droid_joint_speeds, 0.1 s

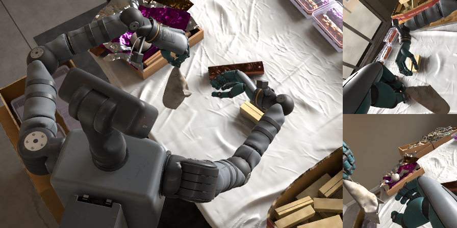R joints 30 14 17 61 76 -87 -11, 506 -145 173, -21 90 -38, 97 24 3, 23, tips 15 28 124, 21 65 125, 4 65 125, -13 66 121, -28 68 109. L joints 88 24 -80 82 97 -61 -27, 497 -33 287, 12 -1 -99, -16 99 -3, 0, tips 15 -38 125, 21 -49 125, 4 -47 126, -13 -47 122, -27 -49 109. Torso joints 753. Camera -466 -324 1605, 51 17 -85, 23 -97 -6

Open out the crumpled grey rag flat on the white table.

[-0.15, -0.18, 0.28, -0.31, 0.26, 0.18, -0.07, 0.76, 0.000, 0.000, 0.000, 0.000, 0.000, 0.000, 0.000, 0.000, 0.000, 0.000, 0.000, 0.000, 0.000, 0.000, 0.000, -0.05, -0.08, 0.25, -0.33, 0.35, -0.37, -1.21, 1.00, 0.000, 0.000, 0.000, 0.000, 0.000, 0.000, 0.000, 0.000, 0.000, 0.000, 0.000, 0.000, 0.000, 0.000, 0.000, 0.000]
